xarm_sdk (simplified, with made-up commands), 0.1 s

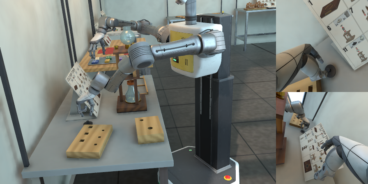R 441 -520 316, 0 0 -100, 92 39 0, 89, tips 10 -1 133, 26 104 135, 7 104 135, -11 44 71. L 680 -157 72, 0 0 -100, -90 43 0, 17, tips 15 -27 134, 17 -74 136, 7 -47 80, -11 -43 71. Base. Camera 1035 1279 727, -41 -84 -35, -89 46 -7
right.set_servo_cartesian([441.3, -520.1, 315.5, 179.9, 0.0, 112.9])
right.set_gripper_position(727)
right.move_thumb(10.1, -1.3, 133.4)
right.move_index(25.9, 103.5, 135.3)
right.move_middle(6.9, 103.7, 135.5)
right.move_ring(-10.6, 43.8, 71.2)
left.set_servo_cartesian([679.9, -157.4, 72.2, 179.9, 0.1, -115.7])
left.set_gripper_position(139)
left.move_thumb(14.7, -27.1, 133.8)
left.move_index(16.6, -73.6, 135.5)
left.move_middle(6.9, -47.0, 80.2)
left.move_ring(-10.5, -43.4, 71.4)
base.move(0.0, 0.0, 0.0)

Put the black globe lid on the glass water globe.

right.set_servo_cartesian([441.3, -519.9, 315.6, 180.0, 0.0, 112.9])
right.set_gripper_position(728)
right.move_thumb(10.4, -1.3, 133.4)
right.move_index(26.3, 103.6, 135.3)
right.move_middle(6.8, 104.1, 135.4)
right.move_ring(-10.7, 43.8, 71.3)
left.set_servo_cartesian([679.1, -156.5, 50.9, 179.9, 0.0, -115.7])
left.move_thumb(14.3, -26.3, 133.9)
left.move_index(16.5, -73.8, 135.5)
left.move_middle(6.4, -46.9, 80.3)
left.move_ring(-10.5, -43.3, 71.7)
base.move(0.0, -0.1, 0.0)
